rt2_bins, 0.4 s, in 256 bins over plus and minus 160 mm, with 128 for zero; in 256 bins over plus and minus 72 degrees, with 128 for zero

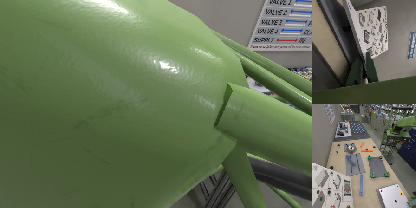R 1031 -20 29, 48 -88 0, 0 0 100, 12. Base. Camera 568 182 446, 21 -78 -58, -95 -30 6

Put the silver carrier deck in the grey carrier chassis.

0 128 128 128 128 128 128 252 128 128 128
